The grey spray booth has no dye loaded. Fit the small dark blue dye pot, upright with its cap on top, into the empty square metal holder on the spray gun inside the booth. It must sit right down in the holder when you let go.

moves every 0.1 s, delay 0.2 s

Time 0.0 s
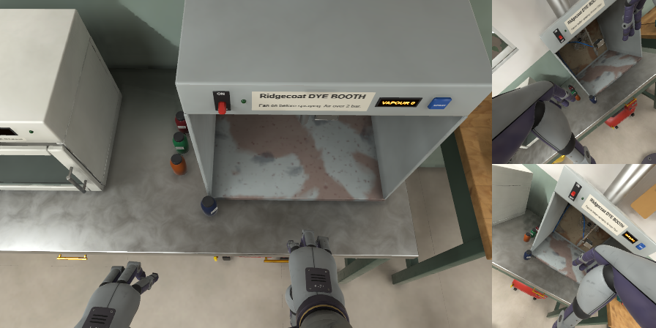C565 R517664272500600499510501599105t516488636i528615637m505616638r482616634 L452664260500600501489501401106t517512636i528385637m505384638r482384634

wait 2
Rr501490502
Rr504459498
Rr506431479
Rr505432459
Rr503460464
Rr501483474
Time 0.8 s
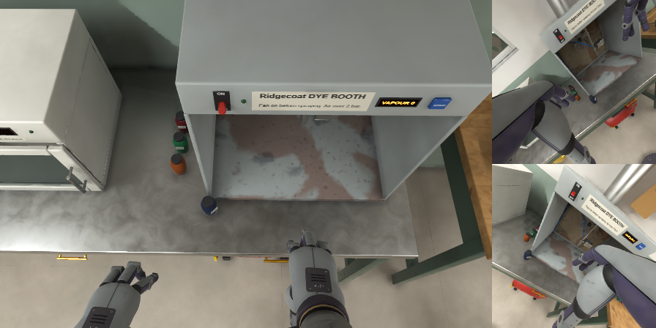C565 R517664272500600499510501599105t516488636i528615637m506616638r486574632 L452664260500600501489501401106t517512636i528385637m506384638r482384634

Rr500495488
Rr500497493
R500500501
R498502504501499497500
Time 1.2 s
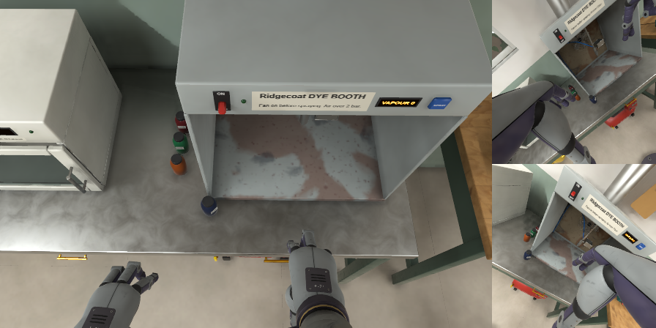C565 R517664272500600499510501599105t517488636i528615637m506616638r489532592 L452664260500600501489501401106t517512636i528385637m505384638r482384634

R496504509502497492500
R494507515504494487500
R491510521505492482500
R488513526505489476500
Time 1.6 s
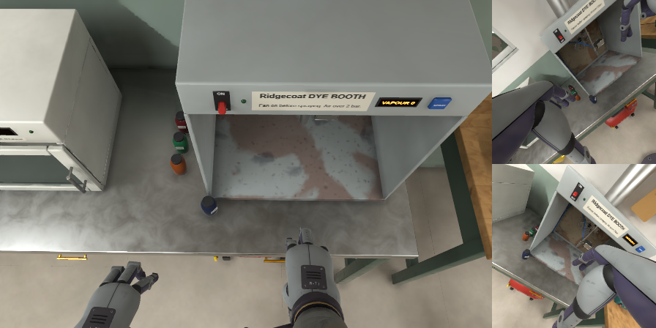C565 R517665274506600501508499600105t516488636i528615637m505616638r489531589 L452664260500600501489501401106t517512636i528385637m506384638r482384634

R485515531505485470500
R482517534505482466500
R476521537504478461500
R470526540503474455500
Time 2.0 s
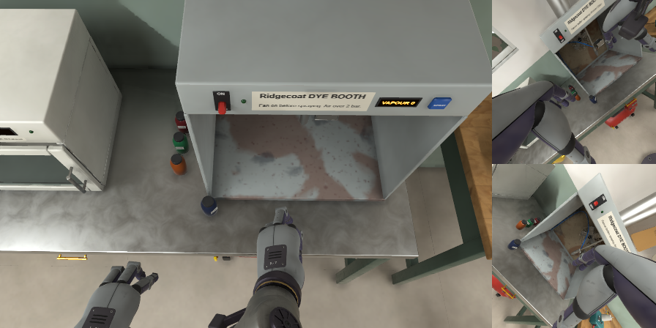C565 R514670286540591511489493599105t516488636i528615637m506616638r489531589 L452664260500600501489501401106t517512636i528385637m506384638r482384634

R464532540501470451500
R456541538498466447500
R452552533493464442500
R462557525488470440500
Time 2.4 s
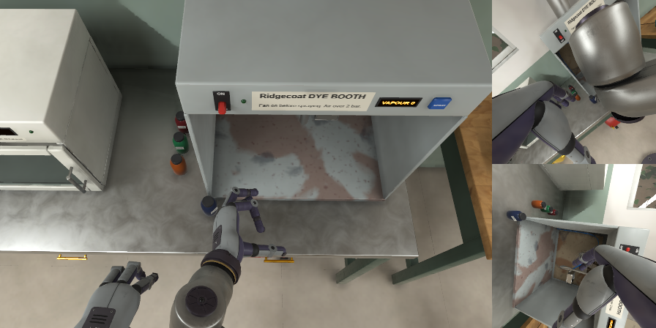C565 R503680305579549537452511587105t517488636i528615637m506616638r489531589 L452664260500600501489501401106t517512636i528385637m506384638r482384634

R479555519486480440500
R491549515485488441500
R495545512484492442500
R493545509484492442500
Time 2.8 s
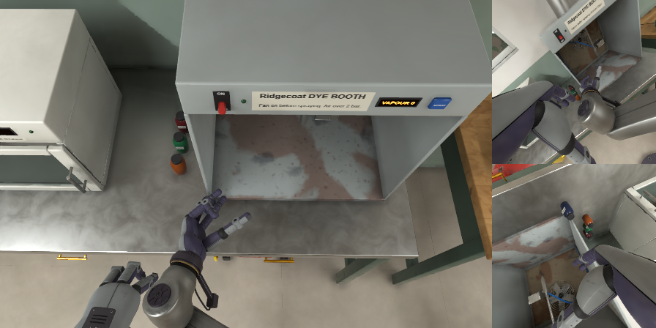C565 R487700318571488569457571556105t517488636i528615637m505616638r489531589 L452664260500600501489501401106t517512636i528385637m505384638r482384634

R491545507483492444500
R490544506483493448500
R489546504483493449500
R489545501484493452500
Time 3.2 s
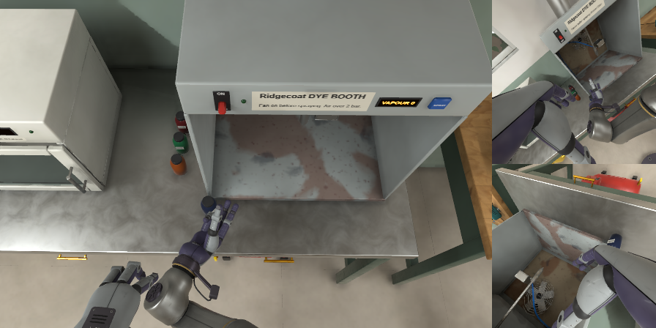C565 R483719323536459584527591532105t517488636i528615637m505616638r489531589 L452664260500600501489501401106t517512636i528385637m506384638r482384634

R490544499484493456500
R491542498485494460500
R493539497487494465500
R494535496489495469500
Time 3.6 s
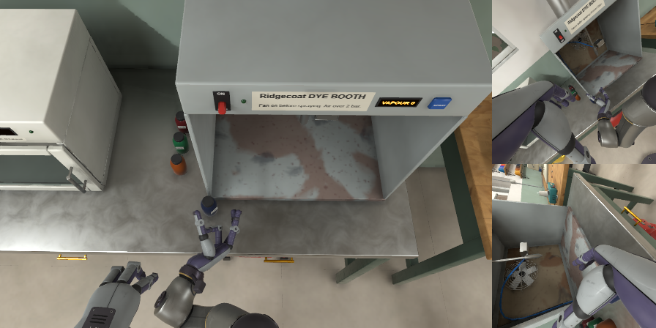C565 R477739324498471596581556518105t517488636i528615637m505616638r489531589 L452664260500600501489501401106t517512636i528385637m505384638r482384634

R495530495491496474500
R496525495492496479500
R498519496494497484500
R499513497496498489500
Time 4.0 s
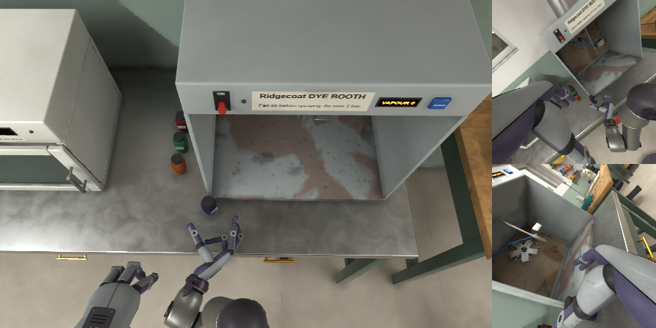C565 R473756323482495598597516519105t517488636i528615637m506616638r489531589 L452664260500600501489501401106t517512636i528385637m505384638r482384634

R499507498498499495500
hold
hold
R500500503m500499500
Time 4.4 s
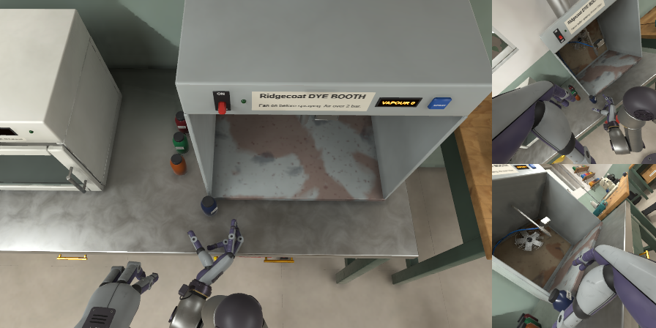C565 R472762321479505598598500521105t517488636i528615637m505616638r489531589 L452664260500600501489501401106t517512636i528385637m506384638r482384634

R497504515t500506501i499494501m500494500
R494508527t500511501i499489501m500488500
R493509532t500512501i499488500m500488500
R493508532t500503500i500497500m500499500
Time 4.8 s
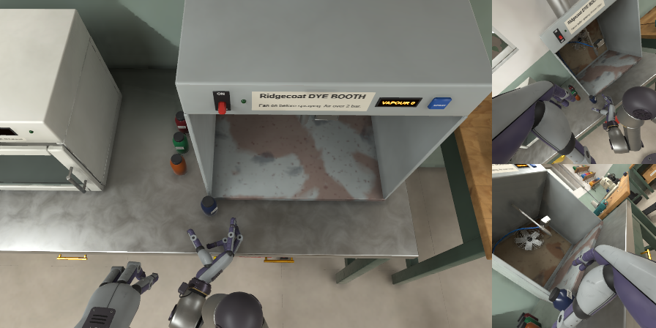C565 R472763324479505598598500521105t517489636i528613638m505614638r489531589 L452664260500600501489501401106t517512636i528385637m505384638r482384634

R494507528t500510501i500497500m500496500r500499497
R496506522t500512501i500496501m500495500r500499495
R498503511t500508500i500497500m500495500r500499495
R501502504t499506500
